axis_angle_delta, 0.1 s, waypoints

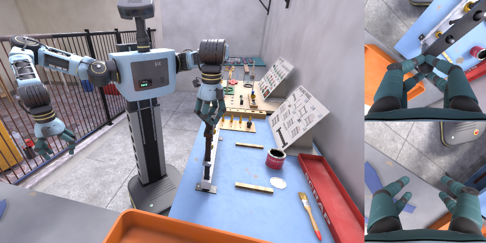R 272 -459 222, 0 1 -100, 18 98 0, 59, tips 19 -38 131, 19 37 131, -19 37 131, -19 -37 131. L 557 17 332, 0 0 -100, 0 100 0, 0, tips 19 6 128, 19 -7 128, -19 -7 128, -19 11 129. Base. Camera 970 -341 618, -76 45 -47, 53 85 -3

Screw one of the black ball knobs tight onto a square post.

right position: 0.0 0.0 0.0; rotation: 0.98 0.17 0.01 0.2; gripper: 5.9; thumb: 0.0 0.0 0.0; index: 0.0 0.0 0.0; middle: 0.0 0.0 0.0; ring: 0.0 0.0 0.0
left position: 0.0 0.0 -0.1; rotation: 0.00 0.00 -1.00 63.4; thumb: -0.1 -0.1 0.0; index: 0.0 0.7 -0.3; middle: 0.0 0.5 -0.3; ring: 0.0 -0.9 -0.5
base: 0.0 0.0 0.0
